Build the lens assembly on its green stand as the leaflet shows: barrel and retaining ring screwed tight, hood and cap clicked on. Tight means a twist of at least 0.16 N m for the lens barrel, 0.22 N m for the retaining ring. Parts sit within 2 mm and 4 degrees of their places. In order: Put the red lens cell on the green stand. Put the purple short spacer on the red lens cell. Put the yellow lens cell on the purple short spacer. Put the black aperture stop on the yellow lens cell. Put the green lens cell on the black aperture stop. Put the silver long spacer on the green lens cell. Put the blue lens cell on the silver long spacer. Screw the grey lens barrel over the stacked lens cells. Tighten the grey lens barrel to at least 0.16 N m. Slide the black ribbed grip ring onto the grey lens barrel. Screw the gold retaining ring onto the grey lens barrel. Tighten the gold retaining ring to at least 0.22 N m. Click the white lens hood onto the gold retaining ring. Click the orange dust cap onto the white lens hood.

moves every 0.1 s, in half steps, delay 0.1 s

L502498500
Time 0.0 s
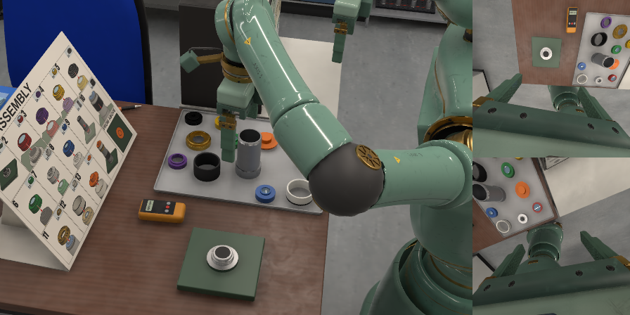C542 R567694558499600500533500594110e599653621 L510678461500600499532501595110e541641398

E500491
R502498500 E500473
E499455
E499454
L500500500
hold
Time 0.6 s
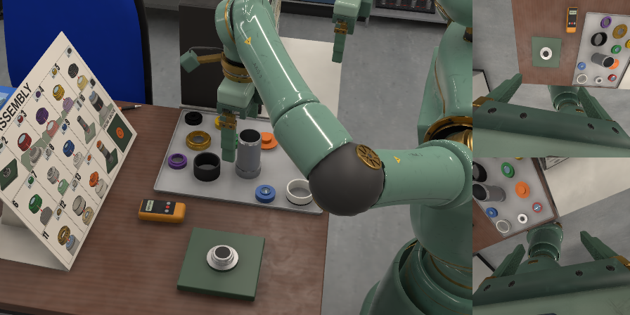C542 R567694558499600500533500594110e599652621 L510678461500600499532501595110e541641398

hold
hold
hold
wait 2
B501498497
B503492485
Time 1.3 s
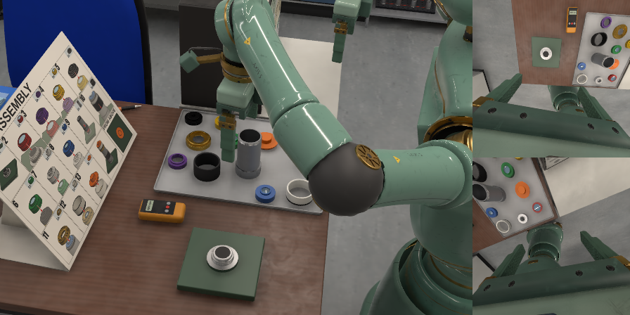C542 R567694558499600500534500594110e599652621 L510678462500600499532501595110e541641399

B507484468
B511476453
B512471444
B512470443
B511474450
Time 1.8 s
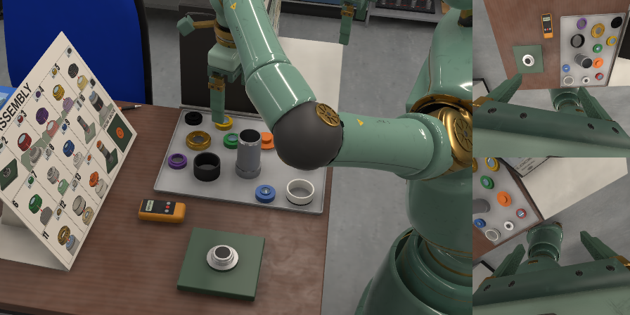C542 R577694582499600500548500588110e622652641 L507678495500600499546501589110e526641432

B508481463
B504490481
hold
hold
hold
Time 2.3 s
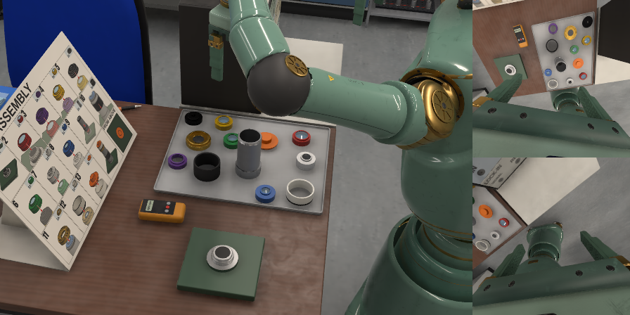C542 R586694594499600500555500583110e632652648 L507678514500600499554501584110e522641446

hold
hold
hold
hold
hold
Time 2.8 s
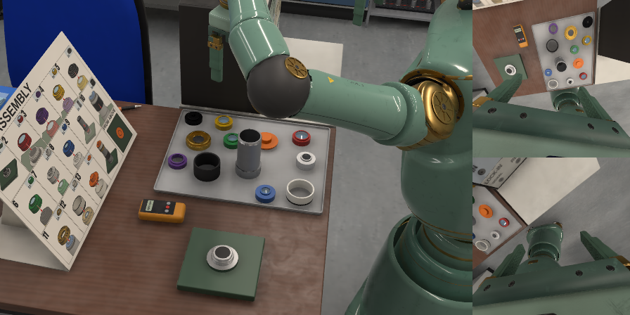C542 R586694594499600500555500583110e632652648 L507678514500600499554501584110e522641446

E501500
E514501
E541504
E572507
E592509
E592509
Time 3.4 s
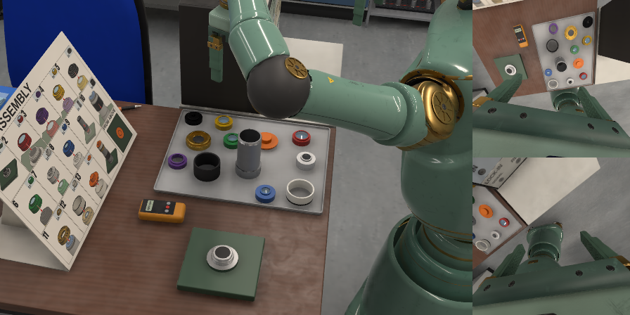C542 R586694594499600500555500583110e632652648 L507678514500600499554501584110e522641446

E570507
hold
hold
hold
hold
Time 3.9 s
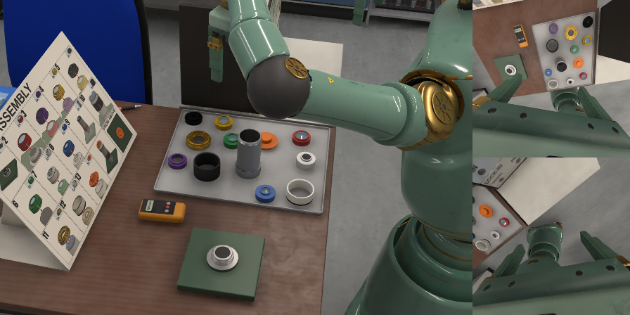C542 R586694594499600500555500583110e632652648 L507678514500600499554501584110e522641446

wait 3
L507504504
L514512511500502500500
L526522520500506500500
L537530529500508500460
L547538539500508500460
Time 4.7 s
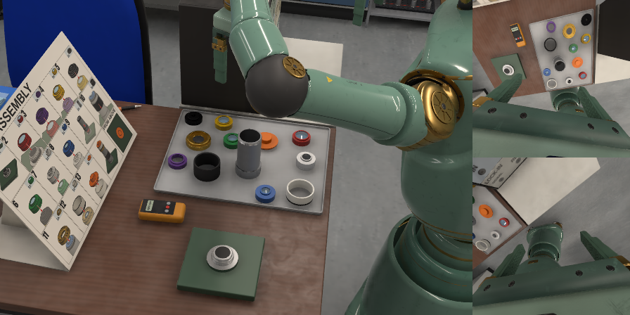C542 R586694594499600500555500583110e632652648 L512682517500600499556501583110e521642448

L553544547500510500460
L555546549500510500482
L553546548502510500500
L555548547502510498500
L556550545500510498500
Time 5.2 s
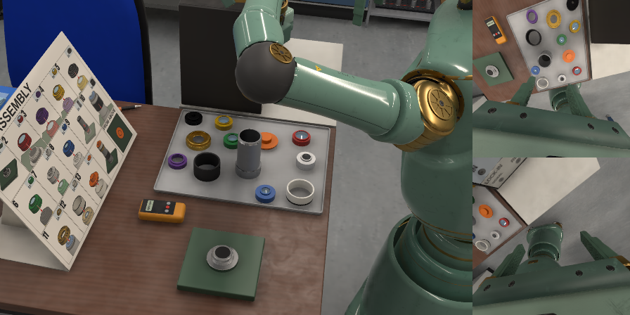C542 R586694594499600500555500583110e632652648 L526694530499600499564501577062e517643460

L556552545500512500500
L554550545502512500500
L552552544502510500500
L548556543502510498500
L543560538502510498500
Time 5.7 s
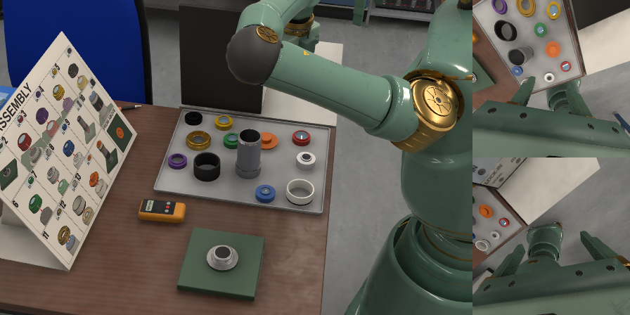C542 R586694594499600500555500583110e632652648 L542711543500600499572501570062e514647477

L538568531502510500500
L529576525500510500500
L522578519500510500500
L514574511502510500500e490560526
L507566504502508500500
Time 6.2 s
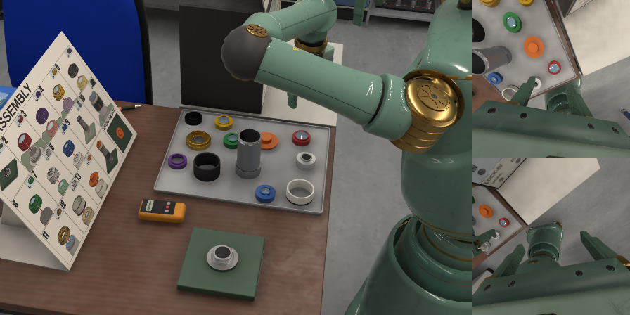C542 R586694594499600500555500583110e632652648 L549729549500600498578501563062e512659490

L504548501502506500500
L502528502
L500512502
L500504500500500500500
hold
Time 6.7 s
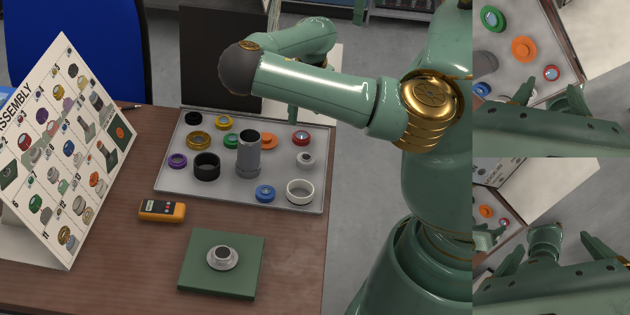C542 R586694594499600500555500583110e632652648 L549738550500600499580501560062e511665492

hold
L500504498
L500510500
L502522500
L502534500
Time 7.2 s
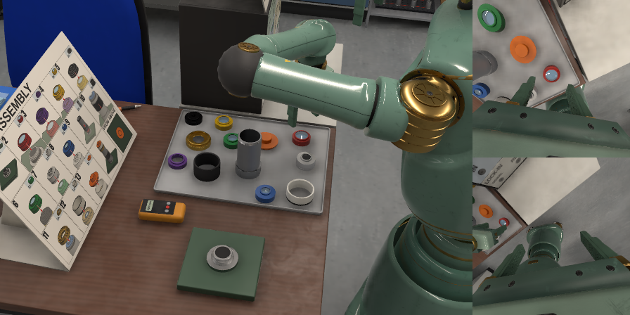C542 R586694594499600500555500583110e632652648 L549741550500600499580501560062e511667492

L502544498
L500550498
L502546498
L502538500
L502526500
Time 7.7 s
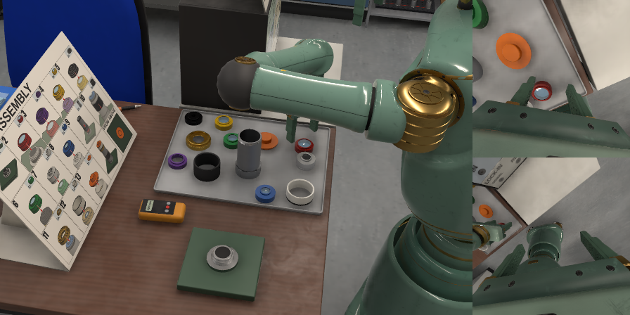C542 R586694594499600500555500583110e632652648 L550753550500600499580501560062e511676494

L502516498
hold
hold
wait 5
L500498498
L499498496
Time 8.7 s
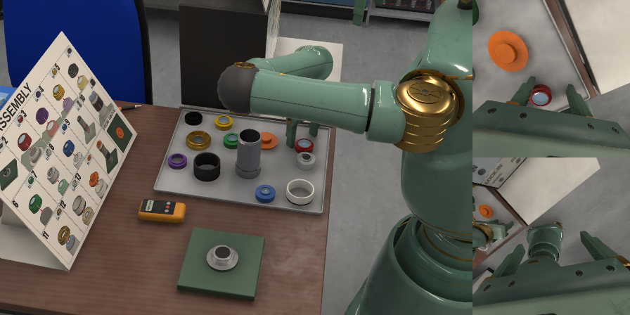C542 R586694594499600500555500583110e632652648 L550755550500600499580501560062e511677494

L495498493
L494498489
L497498485
L500498484
L504498482500502500500
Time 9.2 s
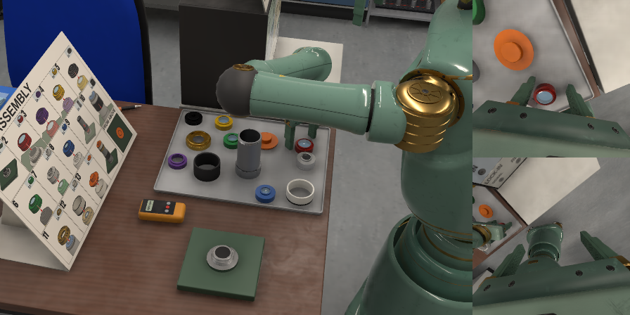C542 R586694594499600500555500583110e632652648 L549755547500600499580501560062e510677490

L506498483
L508500483
L507500485
L505500489
L503500495
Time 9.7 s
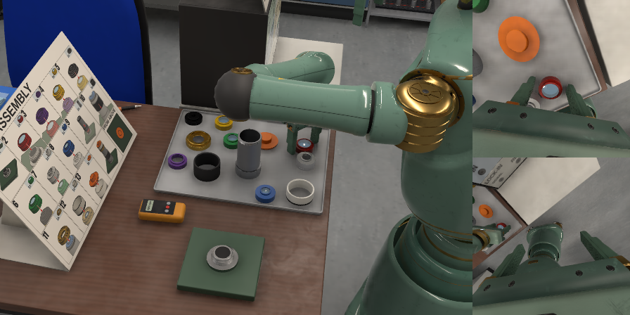C542 R586694594499600500555500583110e632652648 L550755543500600499580501560062e510677488

L503500497
hold
hold
L500498500
L500498500500500500494
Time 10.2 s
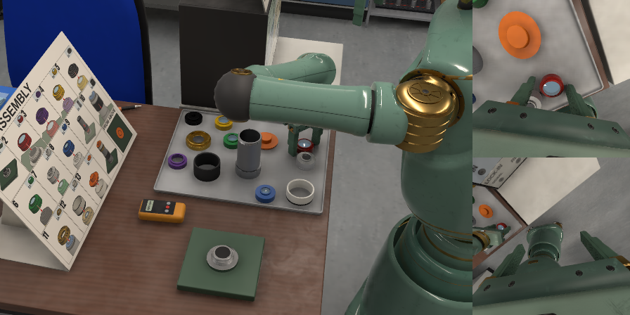C542 R586694594499600500555500583110e632652648 L550755542500600499580501560062e509677488

hold
L500500500500500500494
hold
L500498500500500500494
hold
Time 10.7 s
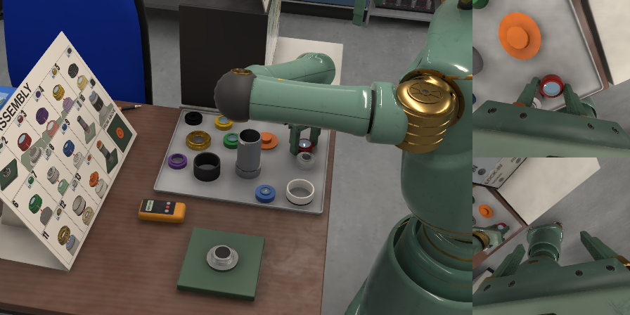C542 R586694594499600500555500583110e632652648 L550755542500600499580501560044e509677488

L502500498500500500494
L502500498
hold
hold
L500488500
L500476502
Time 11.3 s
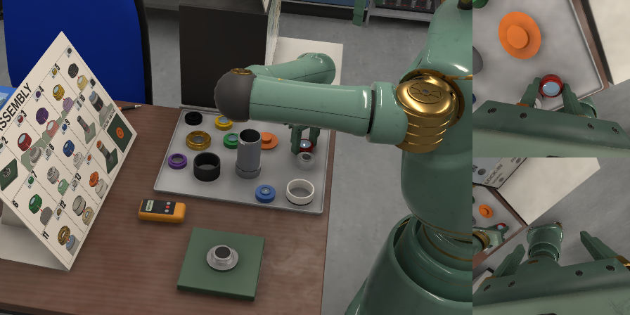C542 R586694594499600500555500583110e632652648 L550754542500600499580501560043e509676488

L500456502
L502438500
L502424498
L499416494
L492416482e504444464
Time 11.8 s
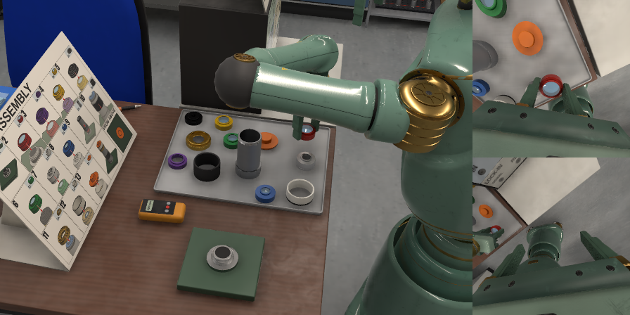C542 R586694594499600500555500583110e632652648 L550740542500600499580501560043e510663485

L485422468e503456447
L474440449
L466460433
L461480424
L462494420
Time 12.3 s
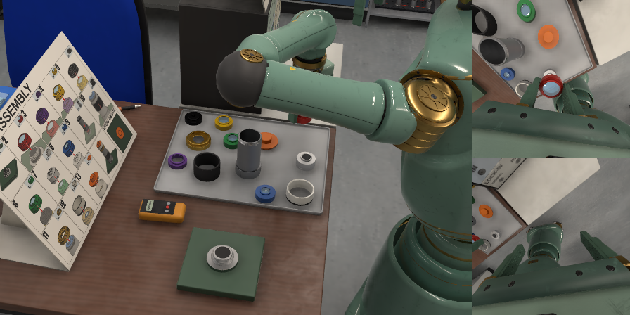C542 R586694594499600500555500583110e632653648 L544723530500600500580500560043e511657463

L462500420
L460500420
L459500417
L459498417
L459500417
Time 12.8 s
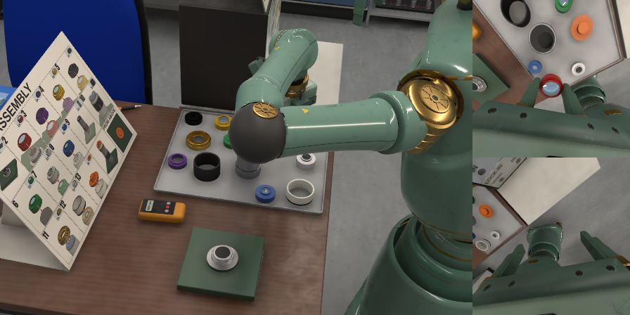C542 R586694594499600500555500583110e632653648 L533723508500600500580500560043e520664435

L459502417
L459504417
L459504417
L456502419
L456500421
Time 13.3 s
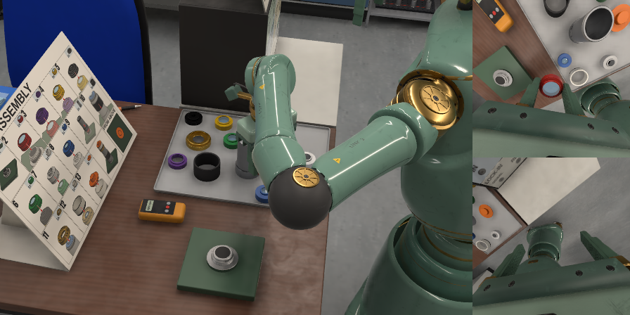C542 R586694594499600500555500583110e632653648 L520723484500600500580500559043e536674414

L456500421
L459500417
L461498418
L462500420
L464510429e536524485
